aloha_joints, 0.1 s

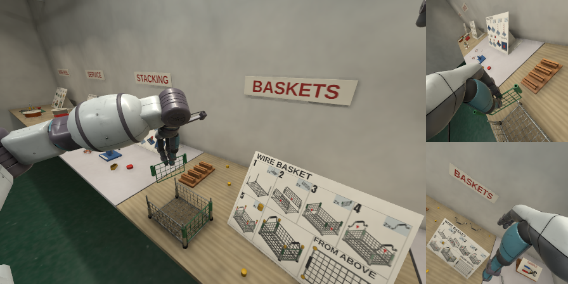R joints 147 28 -61 99 86 -115 68, 601 -33 1482, 0 0 -100, 100 0 0, 119, tips 21 -13 152, 30 130 154, 6 130 155. L joints 104 81 -64 122 60 -115 106, 575 523 1074, -3 -3 -100, -25 -97 3, 0, tips 22 -50 153, 30 -66 154, 6 -65 154. Torso joints 423. Base. Head 36 25. Camera 215 55 1410, 73 54 -42, 59 -81 0
[1.814, 1.414, -1.117, 2.134, 1.052, -2.010, 1.841, 0.00, 0.022, -0.050, 0.153, 0.030, -0.066, 0.154, 0.006, -0.065, 0.154, 2.558, 0.497, -1.069, 1.732, 1.502, -2.013, 1.188, 1.00, 0.021, -0.013, 0.152, 0.030, 0.130, 0.154, 0.006, 0.130, 0.155, 0.423, 0.000, 0.000, 0.000, 0.633, 0.428]

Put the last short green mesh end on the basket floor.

[1.925, 1.435, -1.253, 2.139, 1.084, -2.014, 1.907, 0.00, 0.021, -0.057, 0.150, 0.029, -0.063, 0.153, 0.006, -0.061, 0.152, 2.555, 0.497, -1.070, 1.735, 1.501, -2.012, 1.189, 1.00, 0.021, -0.013, 0.152, 0.030, 0.130, 0.154, 0.006, 0.130, 0.155, 0.425, 0.000, 0.000, 0.000, 0.633, 0.428]
